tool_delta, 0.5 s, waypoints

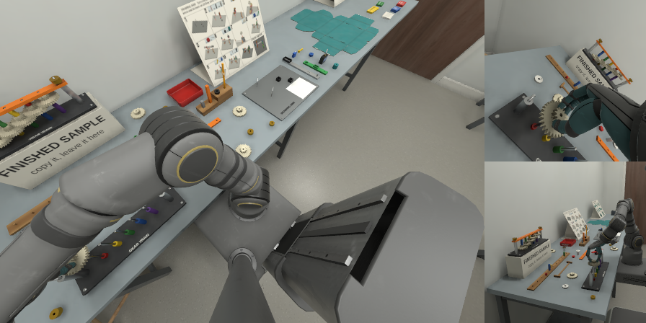R -394 423 -37, 0 100 0, -76 0 65, 19, tips 13 24 104, 20 55 105, 5 55 105. Base. Camera 551, 0 90 44, 100 0 0

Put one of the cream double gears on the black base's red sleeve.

R500499510500500500485t500510497i499495499m500495498 B500500500
